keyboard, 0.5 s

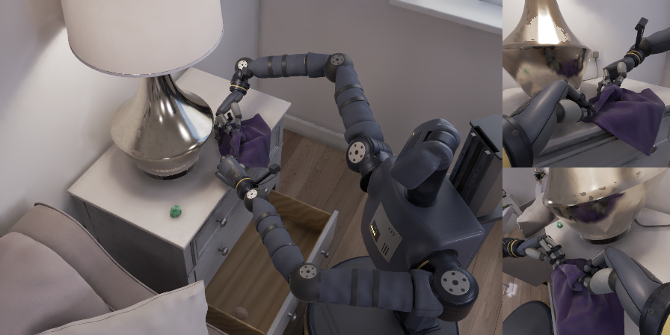R -44 1232 1236, 32 64 -70, -94 11 -33, 0, tips 18 43 123, 26 52 126, 6 45 124, -10 99 123, -22 42 51. L -47 1248 1122, -2 63 78, 75 52 -41, 0, tips 14 -42 126, 25 -48 125, 6 -52 127, -10 -43 56, -22 -42 51. Camera 2007, 1 75 66, 100 -1 0

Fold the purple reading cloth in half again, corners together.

R> ring -8 14 -5
